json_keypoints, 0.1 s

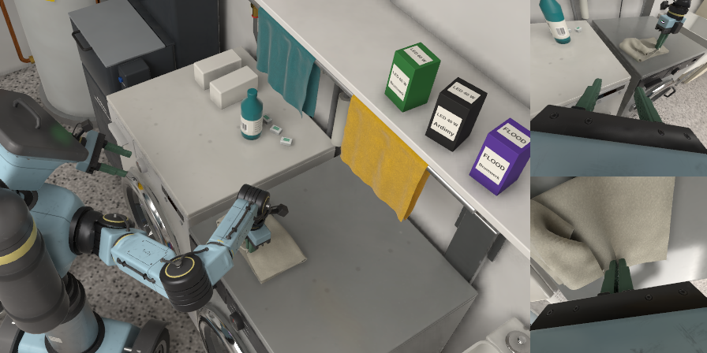R 149 -565 45, 0 1 -100, -70 -71 0, 4. L 270 -170 148, 17 -88 -45, -99 -15 -7, 58. Camera -727 -746 1422, 63 11 -77, 21 -98 3
{"right": {"points": [148.6, -565.9, 165.2, 157.0, -556.9, 45.3, 140.3, -573.6, 45.2]}, "left": {"points": [250.3, -64.5, 201.2, 231.6, -175.9, 144.8, 308.7, -164.1, 150.2]}}

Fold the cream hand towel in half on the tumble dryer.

{"right": {"points": [149.3, -564.4, 163.6, 156.3, -556.7, 43.7, 142.2, -570.9, 43.6]}, "left": {"points": [250.0, -64.5, 200.9, 231.3, -175.9, 144.6, 308.5, -164.1, 150.0]}}
